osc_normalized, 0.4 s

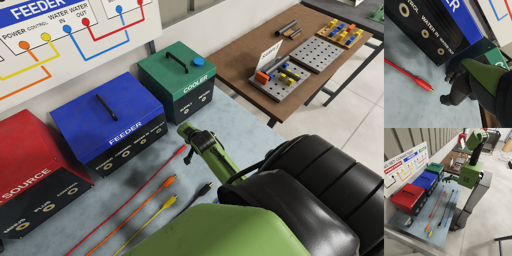R 446 -237 82, 13 -25 -96, 98 16 10, 39, tips 15 20 124, 23 74 125, 6 74 125, -10 40 66. Base. Head -33 58. Camera 108 -37 800, 44 -29 -85, -55 -84 0

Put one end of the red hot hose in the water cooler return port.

[0.012, 0.245, -0.099, 0.043, 0.039, 0.073, 0.33, 0.001, 0.033, -0.003, 0.000, 0.004, 0.000, 0.000, -0.003, -0.003, 0.000, 0.000, 0.000, 0.000, 0.000, 0.000, 0.000, 0.000]
